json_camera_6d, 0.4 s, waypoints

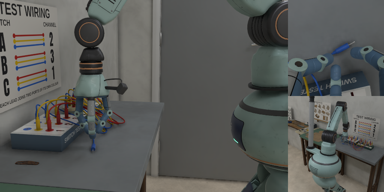R -135 89 790, 1 99 17, -81 11 -58, 25, tips 0 -13 146, 30 17 147, -12 7 147. Base. Camera 308, 0 -98 -22
{"arm": {"position": [-0.135, 0.089, 0.790], "rotation": [0.591, 0.135, -0.795, -0.807, 0.105, -0.582], "gripper": 0.025, "thumb": [0.000, -0.013, 0.146], "index": [0.030, 0.017, 0.147], "middle": [-0.012, 0.007, 0.147]}, "base": [0.000, 0.000, 0.000]}

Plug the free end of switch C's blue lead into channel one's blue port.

{"arm": {"position": [-0.138, 0.114, 0.796], "rotation": [0.598, 0.139, -0.789, -0.801, 0.101, -0.590], "gripper": 0.029, "thumb": [0.000, -0.013, 0.146], "index": [0.035, 0.021, 0.147], "middle": [-0.012, 0.006, 0.147]}, "base": [0.000, 0.000, 0.000]}
